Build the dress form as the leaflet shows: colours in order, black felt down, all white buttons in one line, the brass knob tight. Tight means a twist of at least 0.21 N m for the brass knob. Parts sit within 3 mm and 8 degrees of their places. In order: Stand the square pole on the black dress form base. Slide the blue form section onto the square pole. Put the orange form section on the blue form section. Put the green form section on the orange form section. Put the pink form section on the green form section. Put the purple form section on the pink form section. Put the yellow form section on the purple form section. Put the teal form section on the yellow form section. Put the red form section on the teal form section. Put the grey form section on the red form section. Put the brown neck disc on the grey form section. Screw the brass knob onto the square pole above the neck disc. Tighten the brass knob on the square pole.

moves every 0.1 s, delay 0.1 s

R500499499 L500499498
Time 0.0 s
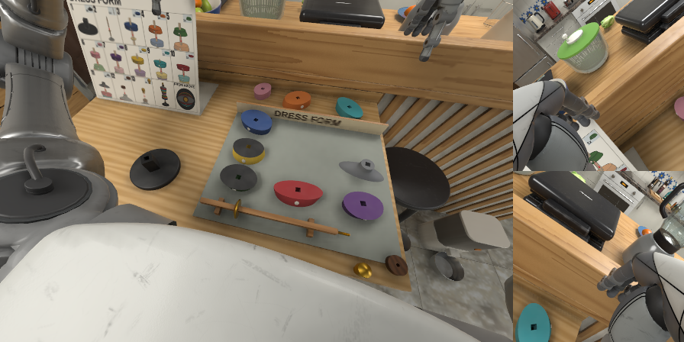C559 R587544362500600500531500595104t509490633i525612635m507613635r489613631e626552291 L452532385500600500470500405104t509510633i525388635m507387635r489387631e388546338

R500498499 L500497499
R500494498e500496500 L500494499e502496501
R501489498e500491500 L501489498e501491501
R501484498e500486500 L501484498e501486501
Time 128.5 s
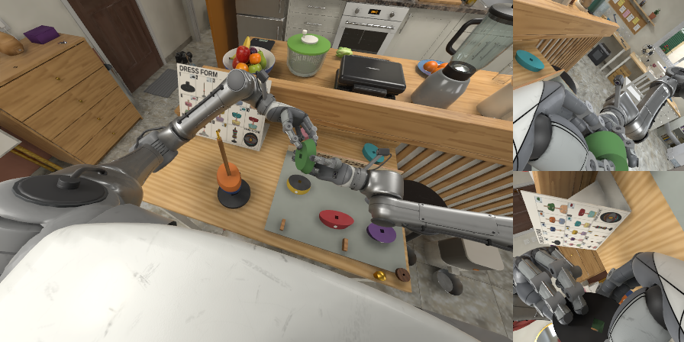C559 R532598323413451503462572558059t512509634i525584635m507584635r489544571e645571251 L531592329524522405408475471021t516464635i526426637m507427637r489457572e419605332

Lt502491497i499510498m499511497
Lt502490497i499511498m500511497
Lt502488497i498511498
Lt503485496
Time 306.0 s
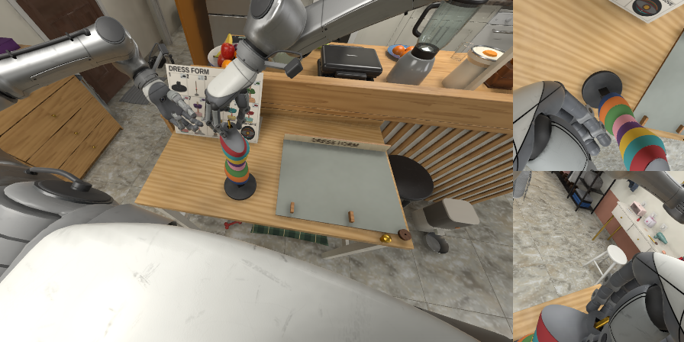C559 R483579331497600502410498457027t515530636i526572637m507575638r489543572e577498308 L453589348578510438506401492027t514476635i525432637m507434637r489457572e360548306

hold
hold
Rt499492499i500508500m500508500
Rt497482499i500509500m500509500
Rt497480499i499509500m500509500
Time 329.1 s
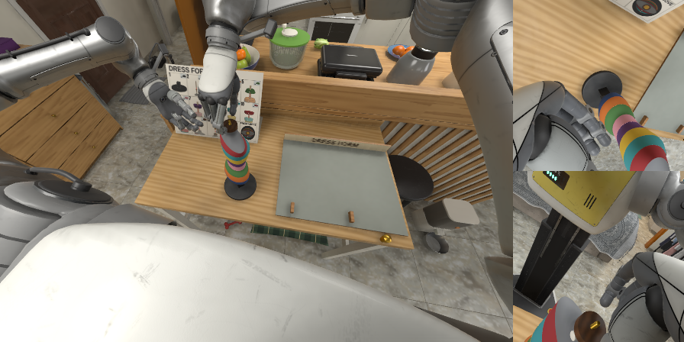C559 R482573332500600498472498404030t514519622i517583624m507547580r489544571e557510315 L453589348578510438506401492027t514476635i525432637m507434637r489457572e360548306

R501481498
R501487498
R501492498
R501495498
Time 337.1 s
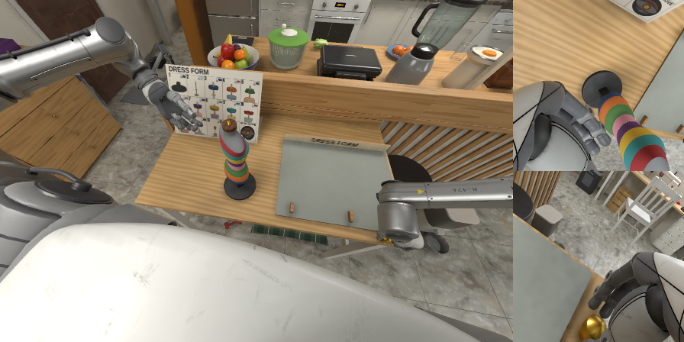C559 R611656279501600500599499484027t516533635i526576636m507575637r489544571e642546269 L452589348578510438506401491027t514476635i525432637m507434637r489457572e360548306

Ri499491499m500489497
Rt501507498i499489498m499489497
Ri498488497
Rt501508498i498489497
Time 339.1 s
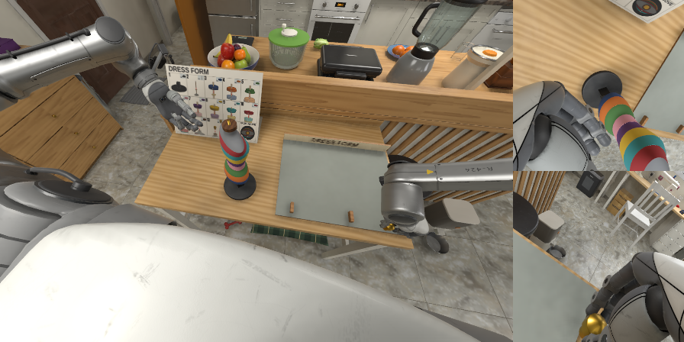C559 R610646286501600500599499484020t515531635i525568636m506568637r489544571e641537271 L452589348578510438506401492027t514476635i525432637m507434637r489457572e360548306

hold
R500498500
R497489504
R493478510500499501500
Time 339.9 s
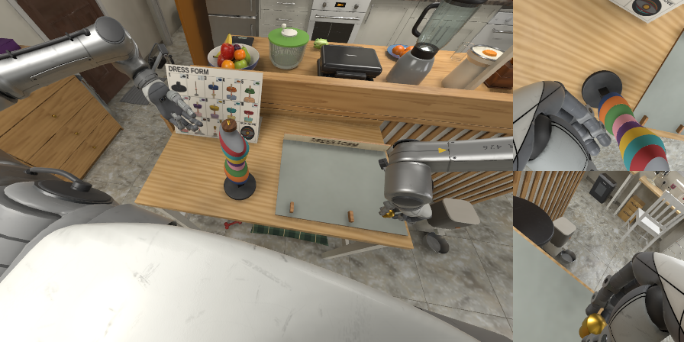C559 R602630296496600499600504497020t515531635i525568636m506568637r489544571e639526272 L452589348578510438506401492027t514476635i525432637m507434637r489457572e360548306

R478475518499483506500
R478476518499483506500e493479502
R478477518500483505500
R477477518500482505500
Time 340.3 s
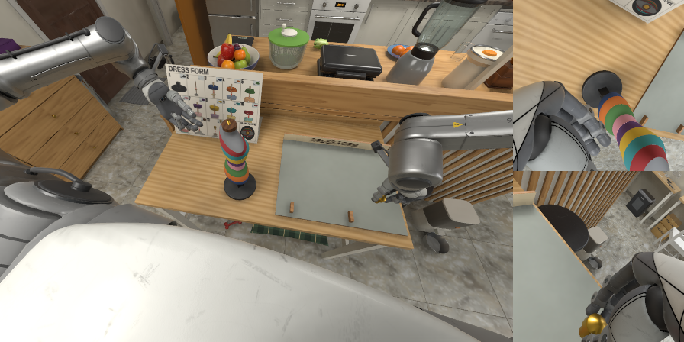C559 R591620305489599496597512522020t515531635i526568636m506568637r489544571e635517273 L452589348578510438506401491027t514476635i525432637m507434637r489457572e360548306

R474478518500482505500
R471478520500482504500
R469478520501483503500
R468477521501482503500
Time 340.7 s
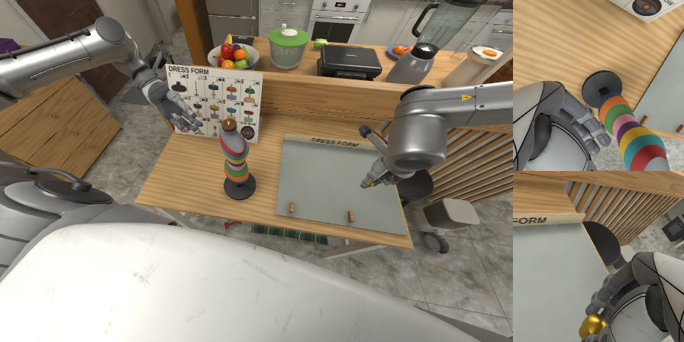C559 R579611313485599492587517547020t515531635i526568636m506568637r489544571e631511276 L452589348578510438506401491027t514476635i525432637m507434637r489457572e360548306

R468477520501482503500e487485510
R470477519501482503500e487486509
R470477518501482503500e488488508
R470478517501483503500e488490508
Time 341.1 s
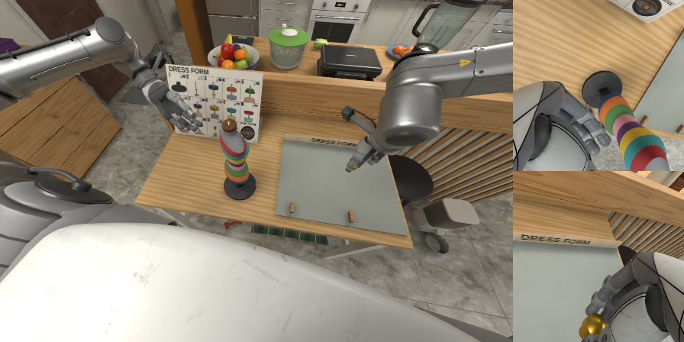C559 R565601322485598488570519569020t515531635i526568636m506568637r489544571e625505281 L452589348578510438506401491027t514476635i525432637m507434637r489457572e360548306

R468478514502483502500
R467478510503482502500
R467477508503482501500
R467478507503482501500
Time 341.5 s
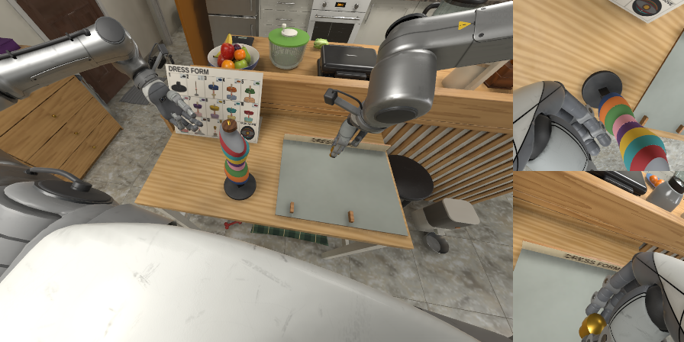C559 R550592327486598487549518586020t515531635i526568636m506568637r489544571e619501285 L453589348578510438506401492027t514476635i525432637m507434637r489457572e360548306

R467478505502482501500
R467478504502483501500
R468477504503483501500e485490506
R468478503503482501500e485491506
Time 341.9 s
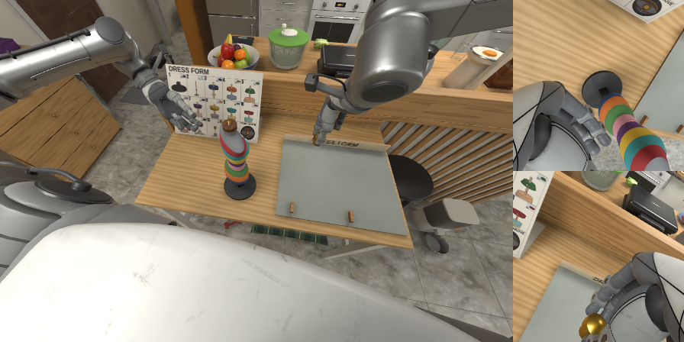C559 R536582330490599487524515596020t515531635i526568636m506568637r489544571e613496288 L453589348578510438506401492027t514476635i525432637m507434637r489457572e360548306

R469478501503482500500e487493506
R469479498503482500500e487494506
R468479495503482500500e487494506
R468479494503483501500e487494506
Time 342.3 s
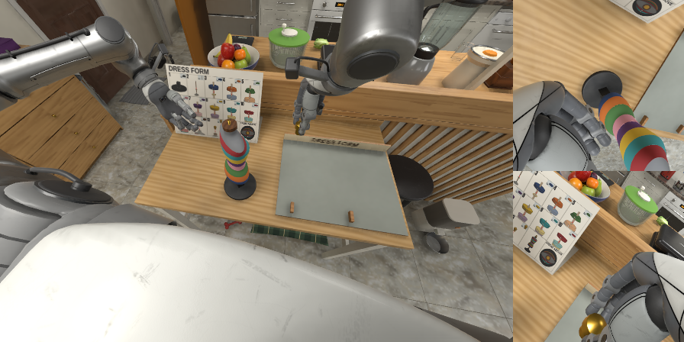C559 R522573330494599489497511599020t515531635i526568636m506568637r489544571e606492290 L453589348578510438506401492027t514476635i525432637m507434637r489457572e360548306

R468479493503483501500
R467479492504482500500
R467480492504482500500
R466480493503483500500
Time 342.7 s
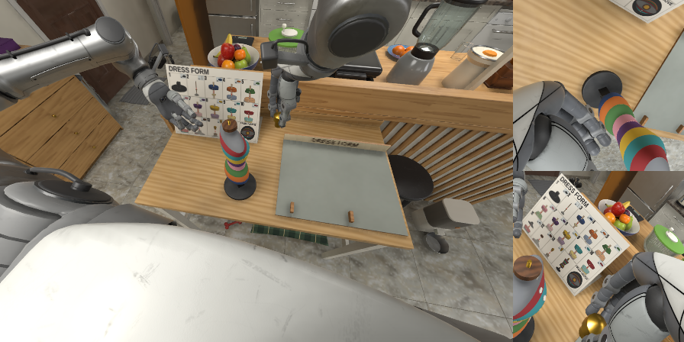C559 R507565328497600493471506596020t515531635i526568636m506568637r489544571e600490293 L453589348578510438506401491027t514476635i525432637m507434637r489457572e360548306

R462484498502485500500
R458489504502488500500
R461495508501493501500e467501516
R468498509
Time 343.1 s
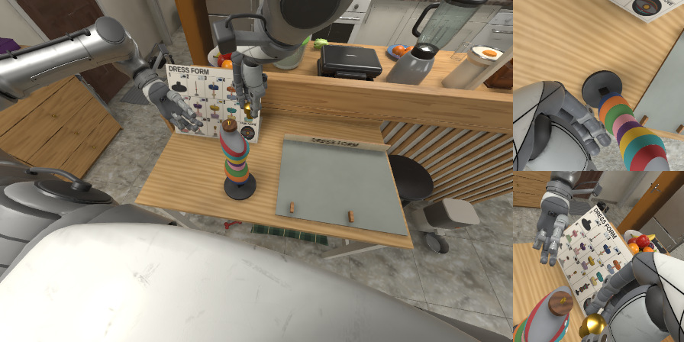C559 R490560329499600495454504589020t515532635i526568636m506568637r489544571e587489299 L453589348578510438506401492027t514476635i525432637m507434637r489457572e360548306

R478500507
R486500505
R493500502
R497500500
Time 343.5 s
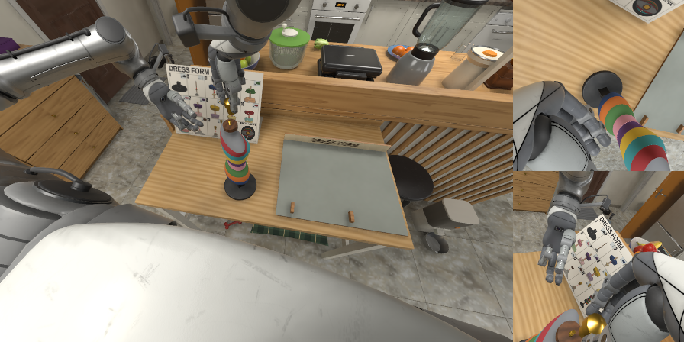C559 R483560332498600495454504589020t515532635i526568636m506568637r489544571e580490302 L453589348578510438506401492027t514476635i525432637m507434637r489457572e360548306

hold
R500499499
R500499499501500500500
hold
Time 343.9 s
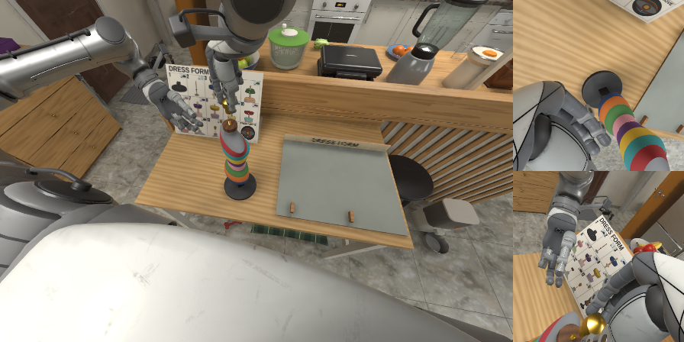C559 R482561333498600495455503589020t515532635i526568636m506568637r489544571e580490302 L453589348578510438506401491027t514476635i525432637m507434637r489457572e360548306

hold
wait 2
R502498498
R502498497
hold
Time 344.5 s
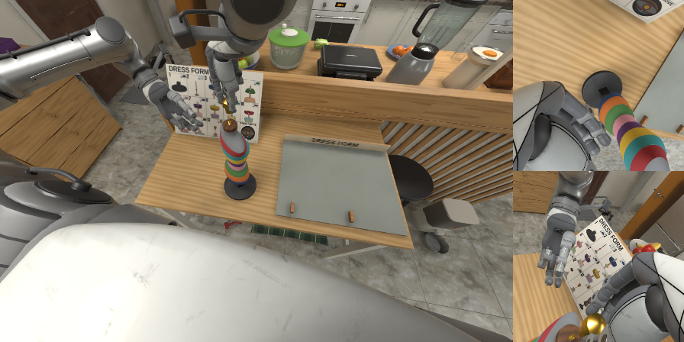C559 R482560333498600495455503589020t515532635i526568636m506568637r489544571e580489302 L453589348578510438506401492027t514476635i525432637m507434637r489457572e360548306

R501499498
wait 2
R498501497
R496504496500499499500
R497506497
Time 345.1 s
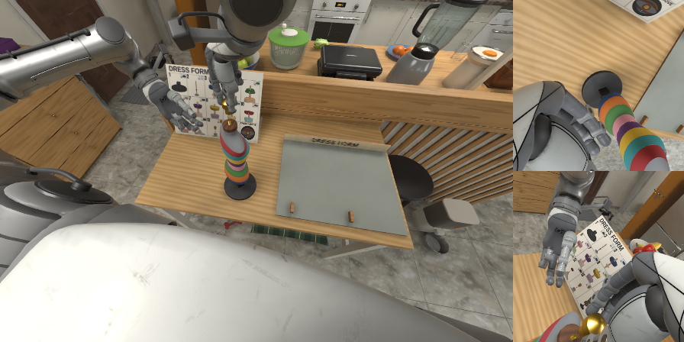C559 R481561332499600495454504589020t515532635i526568636m506568637r489544571e578490303 L453589348578510438506401491027t514476635i525432637m507434637r489457572e360548306

R499507498
R500508498
R501507498
R501504498
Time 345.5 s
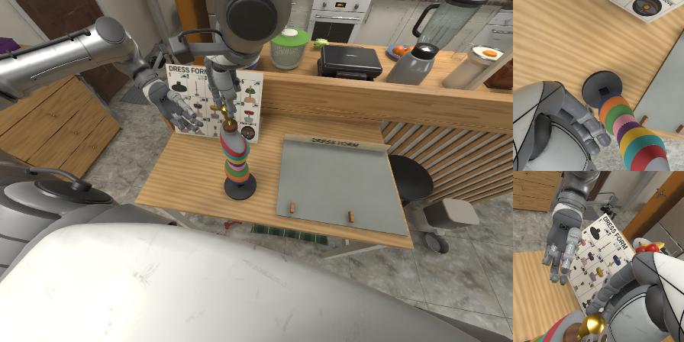C559 R481565332499600495454504589020t515532635i526568636m506568637r489544571e578491304 L453589348578510438506401492027t514476635i525432637m507434637r489457572e360548306

R501502498
hold
hold
hold
R501498498501500500500
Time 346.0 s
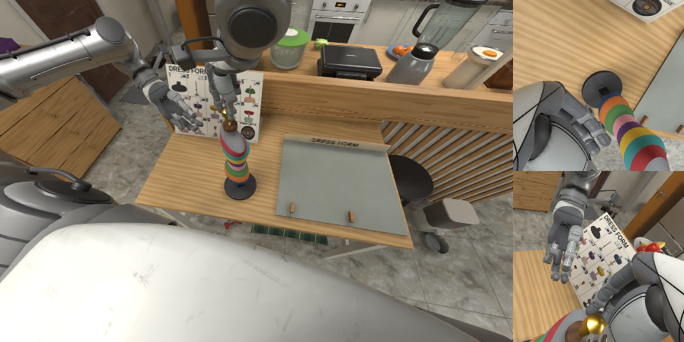C559 R481566332499600495454504589020t515532635i526568636m506568637r489544571e578491304 L453589348578510438506401491027t514476635i525432637m507434637r489457572e360548306

R502498498502500501500
R502500498
R501501498
R501502498
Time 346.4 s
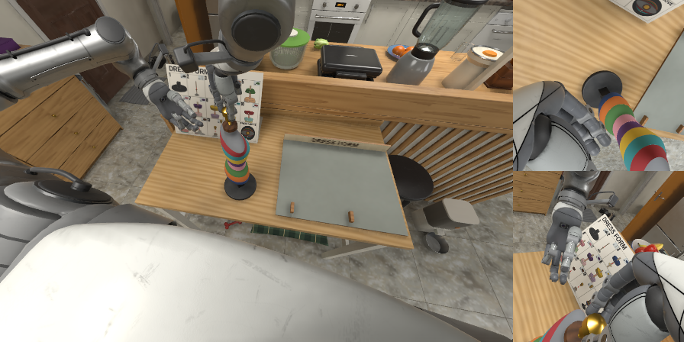C559 R481566332498600497454502589020t515532635i526568636m506568637r489544571e578491304 L453589348578510438506401491027t514476635i525432637m507434637r489457572e360548306

R501502498
R501502498
R501502498
R501503498
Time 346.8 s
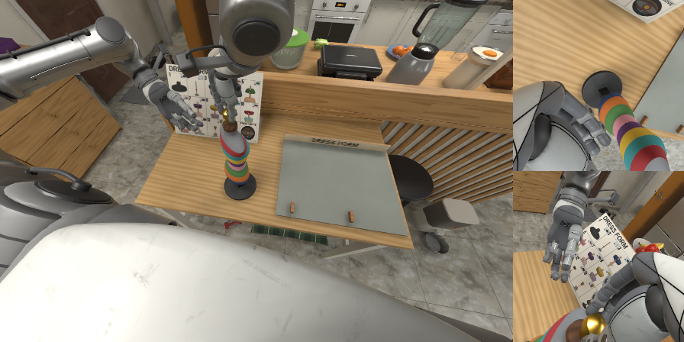C559 R481567332498600497454502589020t515532635i526568636m506568637r489544571e578492304 L453589348578510438506401492027t514476635i525432637m507434637r489457572e360548306

R501503499
R501502499
R501501499
hold
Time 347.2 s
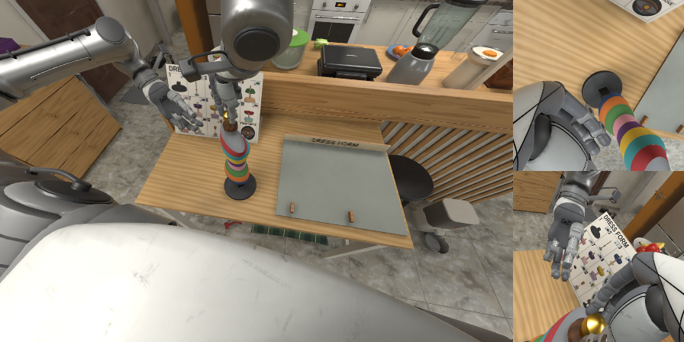C559 R481569332498600497454502589020t515532635i526568636m506568636r489544571e578492305 L453589348578510438506401491027t514476635i525432637m507434637r489457572e360548306

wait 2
Re502514507
Re504523511
R501500499500505500500e499517509
R501501499500514500500e488502504
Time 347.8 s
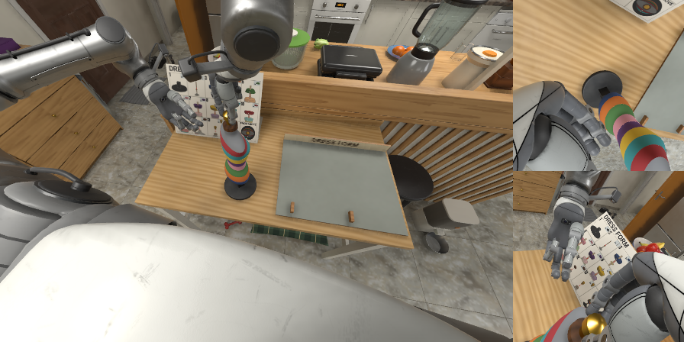C559 R481569332498600497455502589020t515531635i526568636m506568636r489544571e579498307 L453589348578510438506401491027t514476635i525432637m507434637r489457572e360548306

R500501497500524499500
R500501497500534499500
R499501497500541500500
R500500498500544499500
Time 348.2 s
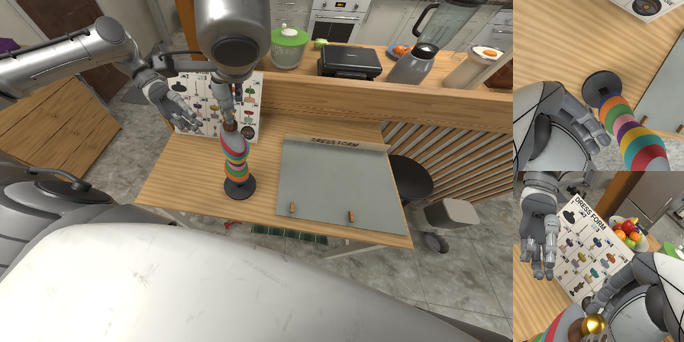C559 R481569332497600497493503600020t515531635i526568636m506568636r489544571e566492307 L453589348578510438506401491027t514476635i525432637m507434637r489457572e360548306

R501500498500544499500
R501500498501543499500
R501500498501543499500
R501500498500543499500
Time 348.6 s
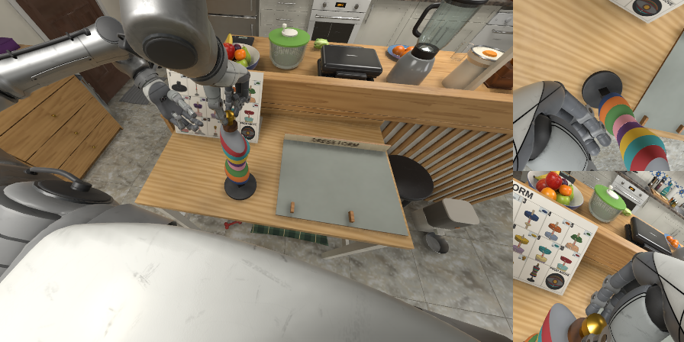C559 R481569332496600500555502583020t515531635i526568636m506568636r489544571e549489305 L453589348578510438506401492027t514476635i525432637m507434637r489457572e361548306

R501500498500543499500e464505498
R500500498500543500500e470512502
R500500498500544500500e478523509
R501500499500544500500e483529512
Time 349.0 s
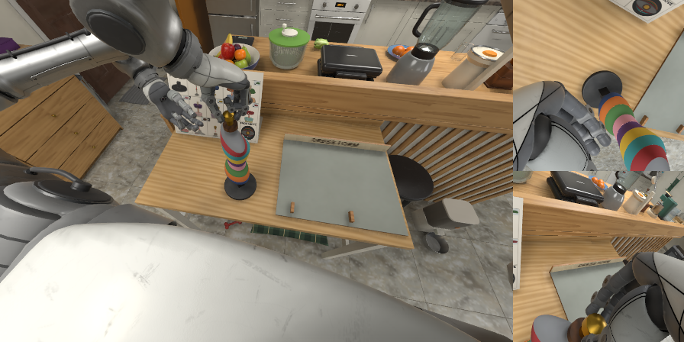C559 R481569332497600502594503534020t515531635i526568636m506568636r489544571e538494307 L453589348578510438506401491027t514476635i525432637m507434637r489457572e361548306

R501500499500543500500
R501500498500543500500
R500501498500543500500e491515505
R500501498499543500500e494511504
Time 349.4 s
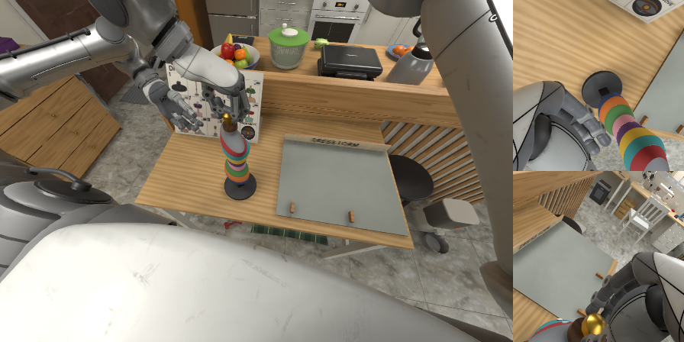C559 R482569332499600503595502470020t515531635i526568636m506568636r489544571e534502310 L453589348578510438506401492027t514476635i525432637m507434637r489457572e361548306

R500501498500543500500e498505502
R501501499500543500500e503501501
R501500500500543501500e509500502
R501501500500543501500
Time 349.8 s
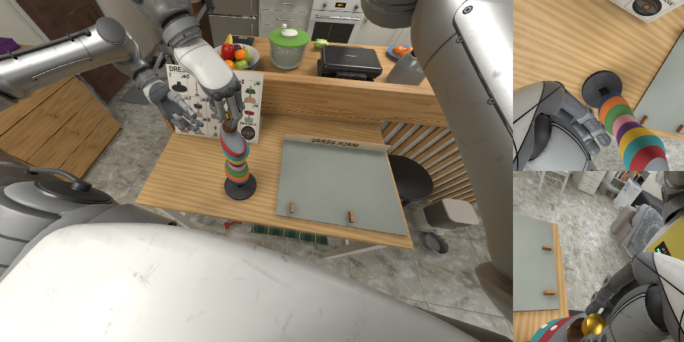C559 R482569332502600503559502419020t515532635i526568636m506568636r489544571e536503310 L453589348578510438506401491027t514476635i525432637m507434637r489457572e361548306

R501501499500544501500
R502501499500544501500
R502501500500543501500
R501501500500543501500
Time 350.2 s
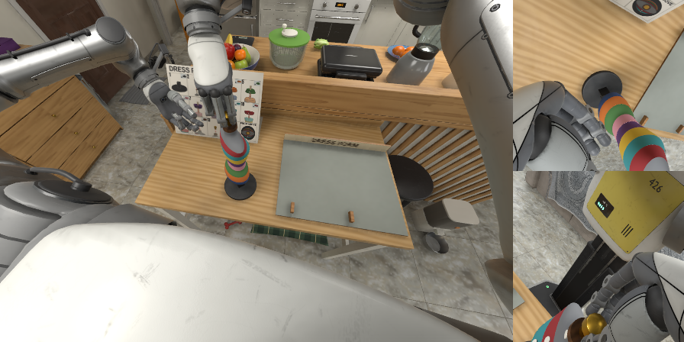C559 R482569332503600502498502400020t515532635i526568636m506568636r489544571e549503312 L453589348578510438506401491027t514476635i525432637m507434637r489457572e361548306

R501501499500544501500
R501501499500544501500
R502501499500543501500
R502500499500544501500
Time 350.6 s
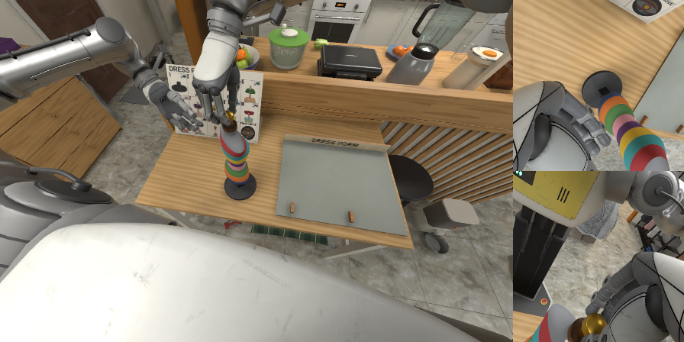C559 R482569332504600500438502421020t515531635i526568636m506567636r489544571e565498310 L453589348578510438506401491027t514476635i525432637m507434637r489457572e360548306

R502500499501544501500
R502501499501543501500
R501501498501543501500
R502500498501543501500t501506499
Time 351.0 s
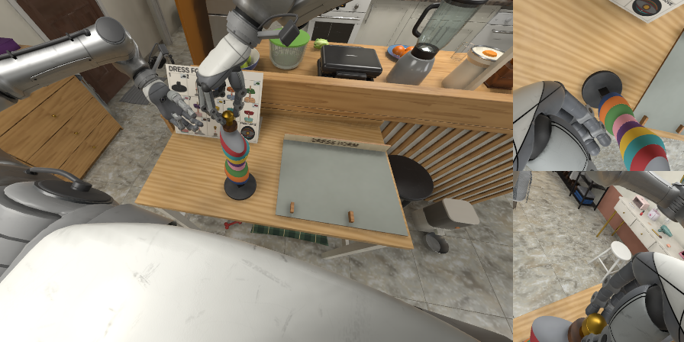C559 R481569332503600498403503474020t515531635i526568636m506567636r489544571e575487302 L453589348578510438506401492027t514476635i525432637m507434637r489457572e360548306

R502500499501543501500t502509498
R501501499501544501500t503514497
R501500498501543500500t504519495
R501500498501543500500t504523493
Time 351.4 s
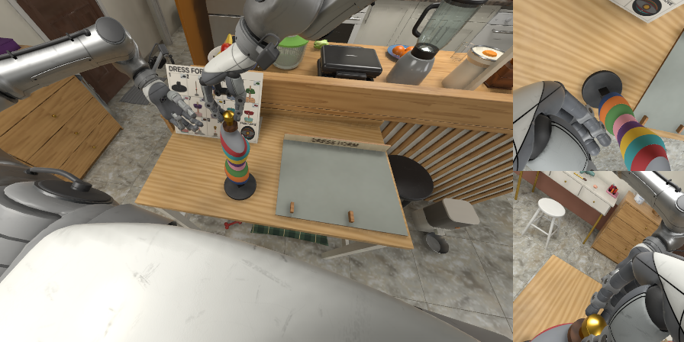C559 R481569332501600496407502538020t515530635i526567636m506567636r489544571e567470289 L453589348578510438506401492027t514476635i525432637m507434637r489457572e360548306

R501501498501540500500t505527491
R502500499501533500500
R503500499501522499500
R503501500501511499500
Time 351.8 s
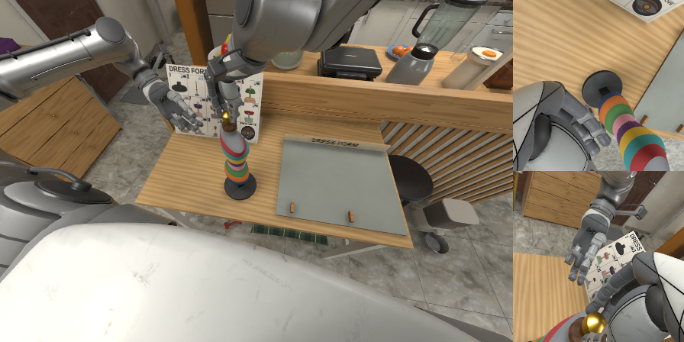C559 R481569332498600496439502579019t516534635i526569637m506569637r489544571e549458275 L453589348578510438506401491027t514476635i525432637m507434637r489457572e361548306

hold
hold
hold
hold
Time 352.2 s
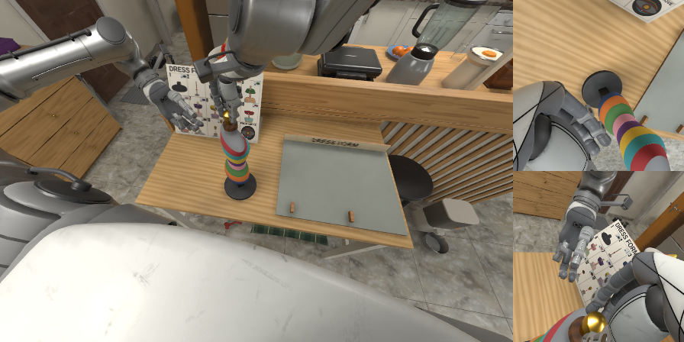C559 R482569332499600497444502583019t516534635i526569637m506569637r489544571e547457274 L453589348578510438506401492027t514476635i525432637m507434637r489457572e360548306

Rt499496500i499498500m500501500
Rt497483499i500508500m500508499
Rt497483499i499507500m499507499
Rt497482498m499507499
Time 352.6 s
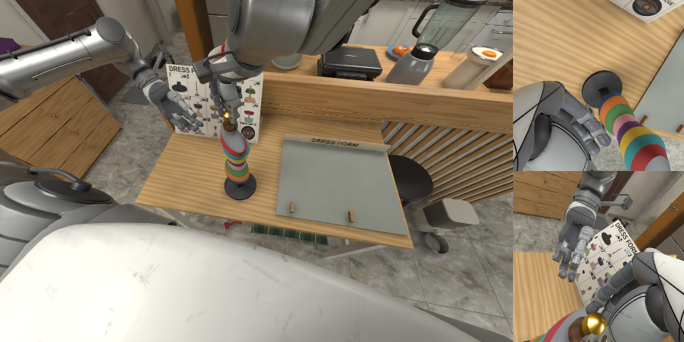C559 R482570332499600497444502583032t514525634i526573637m506573636r489544571e547458274 L453589348578510438506401491027t514476635i525432637m507434637r489457572e361548306

Rt499493499i500507499m500507500
Rt500501500i500505499m501505500
Rt501505501
R500499498t501505501
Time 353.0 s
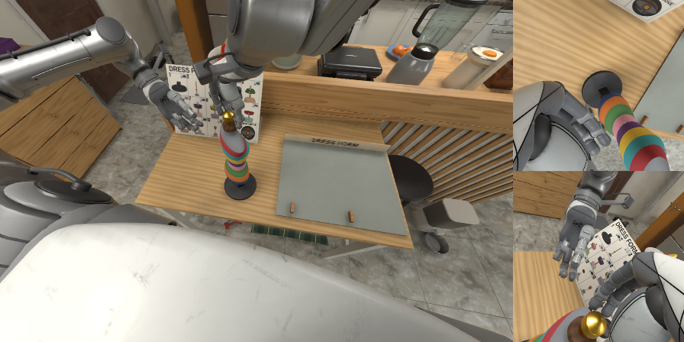C559 R482570332499600497444502583049t513515633i525581636m506581636r489544571e546457274 L453589348578510438506401491027t514476635i525432637m507434637r489457572e360548306

hold
Rt500502500
hold
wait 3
Re504502504
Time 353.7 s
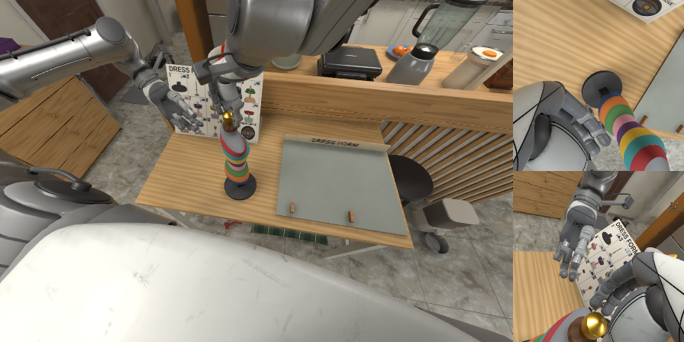C559 R481570332499600497444502583045t514520634i525581636m506581636r489544571e546457274 L453589348578510438506401491027t514476635i525432637m507434637r489457572e360548306

hold
Re506503506
hold
Re511505509
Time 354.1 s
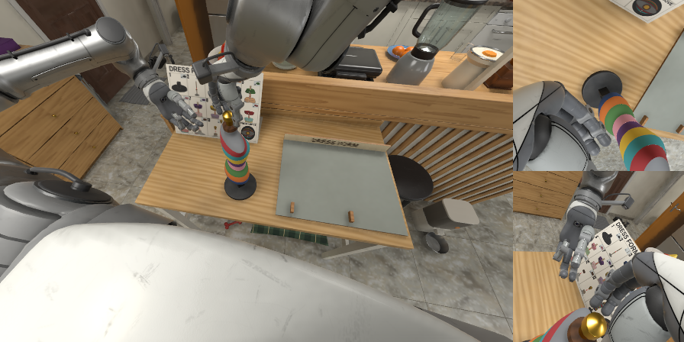C559 R481570332499600496444503583045t514520634i525581636m506581636r489544571e549458275 L453589348578510438506401491027t514476635i525432637m507434637r489457572e360548306

Re516508512
Re518510514
Re520512516
Re523516520
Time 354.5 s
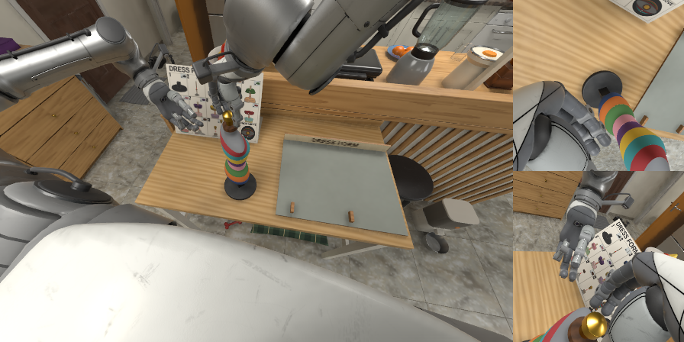C559 R481569332499600496444503583045t514520634i525581636m506581636r489544571e557462280 L453589348578510438506401491027t514476635i525432637m507434637r489457572e361548306

Re527521524
Re530526527
Re531532529
Re530537530
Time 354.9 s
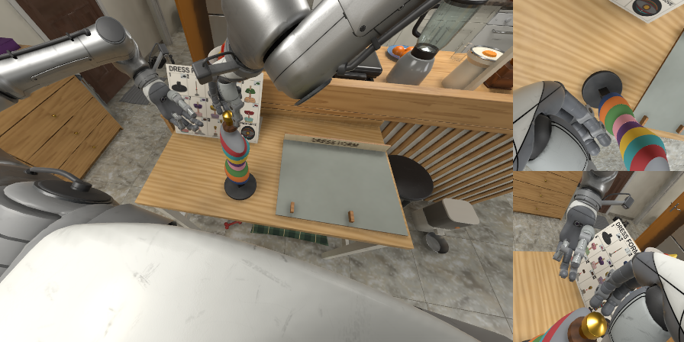C559 R481570332499600497444502583045t514520634i525581636m506581636r489544571e571472291 L453589348578510438506401491027t514476635i525432637m507434637r489457572e360548306

Re528542530
R500500498e525547530
R500500498500496500500e522546525
R501499499500485500500e518530513
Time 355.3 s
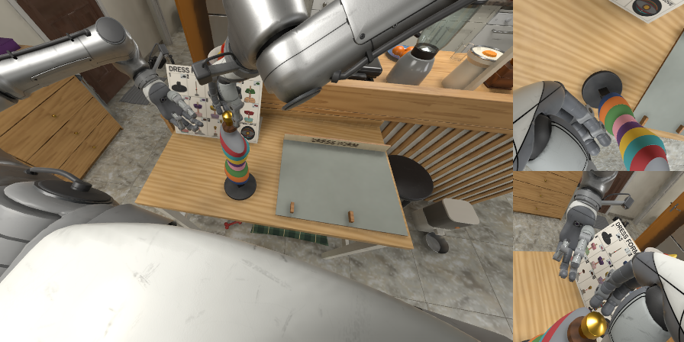C559 R481570332499600497443502582045t514520634i525581636m506581636r489544571e582491302 L453589348578510438506401491027t514476635i525432637m507434637r489457572e360548306

R501499499500473500500
R501499498499465500500
R501500499499460500500e509514505
R500499500499458501500e510540517
